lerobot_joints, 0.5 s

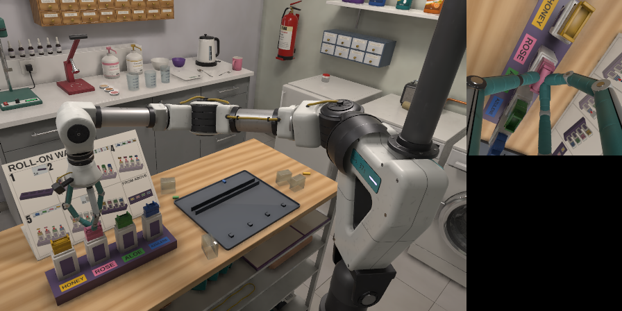R joints 76 36 -65 63 -108 98 -100, 661 -233 166, 2 1 -100, 55 -84 1, 4, tips 0 -13 199, 5 4 199, -4 3 199. Torso joints 439. Base. Camera 395 517 811, -13 -86 -49, -99 11 6
{"j1.pos": 76.1, "j2.pos": 35.8, "j3.pos": -64.6, "j4.pos": 63.4, "j5.pos": -108.5, "j6.pos": 98.4, "j7.pos": -99.6, "grip.pos": 2, "thumb_x.pos": 0.0, "thumb_y.pos": -13.5, "thumb_z.pos": 199.2, "index_x.pos": 5.0, "index_y.pos": 3.5, "index_z.pos": 199.0, "middle_x.pos": -3.7, "middle_y.pos": 3.4, "middle_z.pos": 199.0, "t1.pos": 438.9, "forward.pos": 0.0, "left.pos": 0.0, "turn_left.pos": 0.0}

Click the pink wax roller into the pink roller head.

{"j1.pos": 76.3, "j2.pos": 35.9, "j3.pos": -64.7, "j4.pos": 63.7, "j5.pos": -108.3, "j6.pos": 98.8, "j7.pos": -99.3, "grip.pos": 0, "thumb_x.pos": 0.0, "thumb_y.pos": -3.4, "thumb_z.pos": 196.1, "index_x.pos": -6.5, "index_y.pos": -3.4, "index_z.pos": 194.8, "middle_x.pos": 7.8, "middle_y.pos": -4.7, "middle_z.pos": 194.3, "t1.pos": 438.7, "forward.pos": 0.0, "left.pos": 0.1, "turn_left.pos": 0.0}
